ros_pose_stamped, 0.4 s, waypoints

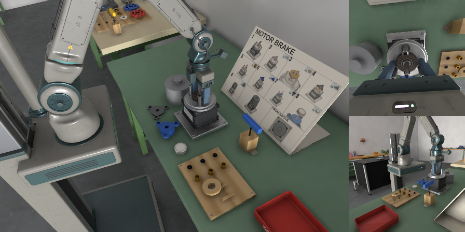R 500 9 136, 0 0 -100, 16 -99 0, 69. Base. Camera 247 -672 737, 15 70 -70, 95 -29 -8
pose: {position: {x: 0.4999, y: 0.0086, z: 0.1356}, orientation: {x: -0.997, y: -0.083, z: 0.002, w: 0.001}}
gripper: {position: 0.0690}
base: {forward: 0.0000, left: 0.0000, turn_left: 0.000}

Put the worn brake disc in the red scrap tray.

pose: {position: {x: 0.5001, y: 0.0083, z: 0.1361}, orientation: {x: -0.997, y: -0.079, z: 0.002, w: 0.001}}
gripper: {position: 0.0290}
